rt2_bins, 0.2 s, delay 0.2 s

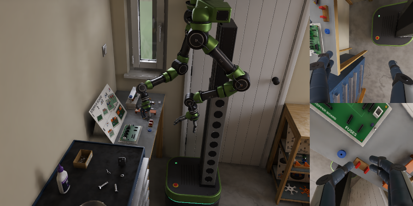R 407 53 885, 3 -4 -100, 62 -78 5, 36, tips 0 -27 146, 12 27 147, -12 26 147. L 114 202 926, 38 -11 -92, -92 8 -39, 126, tips 0 75 145, 12 -74 147, -12 -74 147. Base. Camera 201 1791 2083, 7 -85 -52, -100 -8 0

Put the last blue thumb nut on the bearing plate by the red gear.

0 124 136 126 128 128 131 181 128 128 128 128 128 128 128 128 128 128 128 128 128 128 128 0 128 128 128 128 128 128 128 128 128 128 128 128
